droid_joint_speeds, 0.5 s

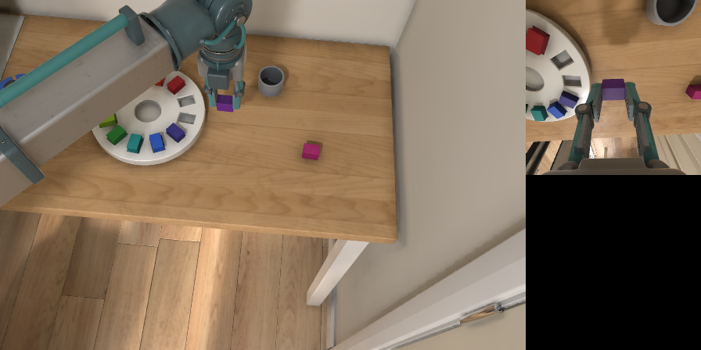R joints 42 91 188 193 0 -91 -40, 674 -568 84, 1 -1 -100, -4 -100 1, 29. Torso joints 605. Base. Camera 185 -641 801, 43 -1 -90, 7 -100 4

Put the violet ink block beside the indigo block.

[-0.09, -0.04, -0.038, -0.038, 0.00, 0.04, 0.21, 0.79, 0.000, 0.000, 0.000, 0.000]
